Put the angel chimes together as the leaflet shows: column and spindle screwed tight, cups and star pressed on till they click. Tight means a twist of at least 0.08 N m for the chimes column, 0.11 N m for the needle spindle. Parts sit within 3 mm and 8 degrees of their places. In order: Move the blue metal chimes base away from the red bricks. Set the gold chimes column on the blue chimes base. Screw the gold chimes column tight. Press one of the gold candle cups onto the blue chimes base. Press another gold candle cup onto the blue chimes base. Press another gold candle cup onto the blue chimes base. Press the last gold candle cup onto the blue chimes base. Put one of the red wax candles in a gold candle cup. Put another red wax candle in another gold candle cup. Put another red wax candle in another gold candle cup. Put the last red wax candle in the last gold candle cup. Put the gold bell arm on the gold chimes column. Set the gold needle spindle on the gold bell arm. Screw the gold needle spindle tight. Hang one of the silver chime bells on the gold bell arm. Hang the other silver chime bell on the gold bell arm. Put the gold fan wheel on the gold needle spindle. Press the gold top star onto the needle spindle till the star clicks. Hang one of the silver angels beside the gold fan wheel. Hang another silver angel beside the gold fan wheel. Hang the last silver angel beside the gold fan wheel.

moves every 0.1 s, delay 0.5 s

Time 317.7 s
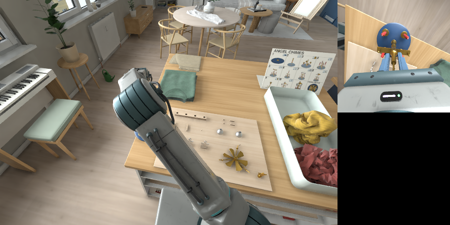C548 R465656391500600500462499592022e481562311 E510548

R500500500500444500500
R500500500500445500500
R500499500500445501500
R501500500500445501500
R501500500500445500500
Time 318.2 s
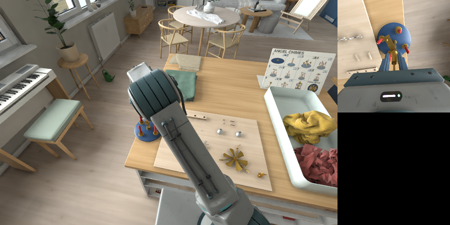C548 R465656390500600500402500519022e489559315 E510548

R500500500500445500500e511499506
R500499499500444500500
R500499499500444500500
R500500500500445500500
R500500501500445500500
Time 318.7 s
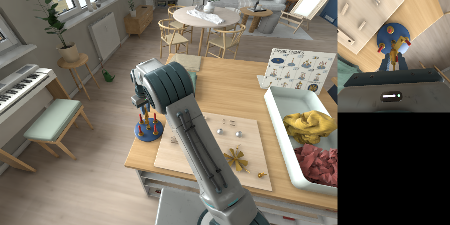C548 R465656391499600500431500427022e497557319 E510548

R500500500500445501500
R500499500500445501500
R500500500500445500500
R500500500500445500500e511502507
R500500500500445501500
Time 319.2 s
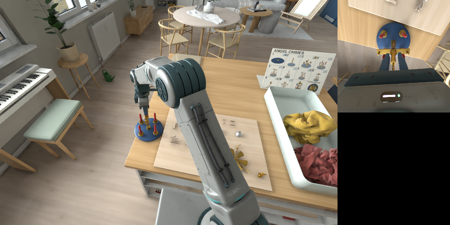C548 R465656390500600500524500403022e503556323 E510548

R500500499500448501500
R501500500500466500500
hold
hold
hold
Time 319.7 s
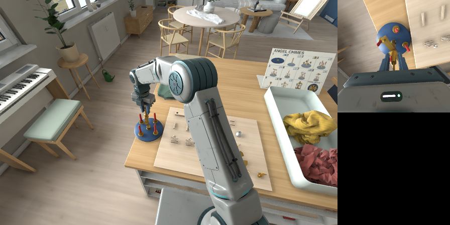C548 R465656390500600500594500467022e511557327 E510548

R500500500500500500478
hold
hold
hold
R500500500500504501500
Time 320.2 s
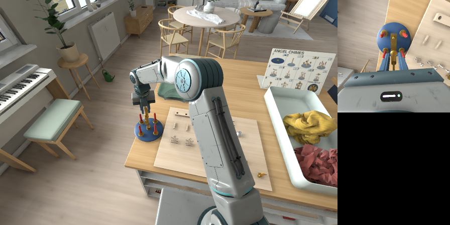C548 R465656390500600500599500516022e515558329 E510548

R500500499500523500500
R500500499500544500500
R500500500500556500500
R500500500500558500500
R500500500500558500500e482497490
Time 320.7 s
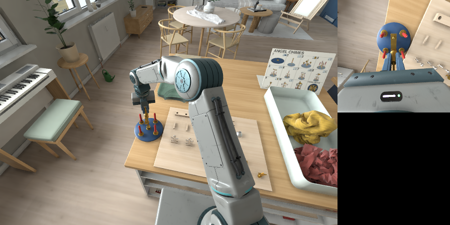C548 R465656391500600500599500516011e514558329 E510548

R500500500500558499500
R500501499500558499500
R501501499500557499500
R501501500500557499500
R501501500499558499500
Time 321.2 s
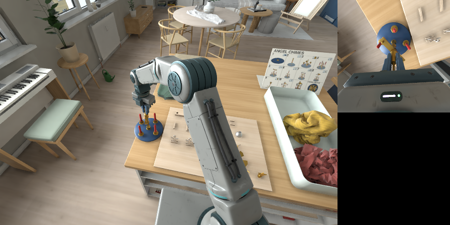C548 R465656391499600500578501438011e510557326 E510548

R501501500499558500500
R500501499499558500500
R500501499499558499500e482504491
R500501500499558499500
R501501500499557500500
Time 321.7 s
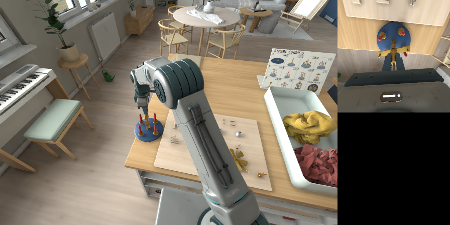C548 R465656391500600501486500401011e502556322 E510548

R501501500500557500500
R501501500500558500500
R501501500499558500500
R501501500499558500500e483509492
R501501500500558500500
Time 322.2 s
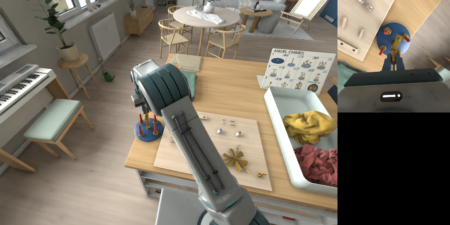C548 R465656391500600500407500462011e494557318 E510548

R501501500500558499500
R501501500500558499500
R501501500500557499500
R501501500500557499500
R501501500499558499500
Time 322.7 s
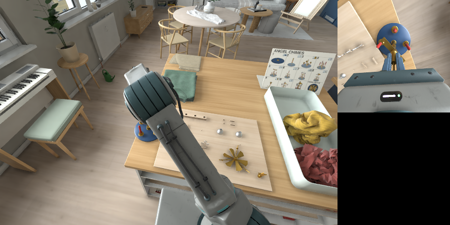C548 R465656390499600500421499561011e486560314 E510548

R501501500499558499500e484513494
R501501500500558499500
R501501500500554499500
R501501500500535500500
hold
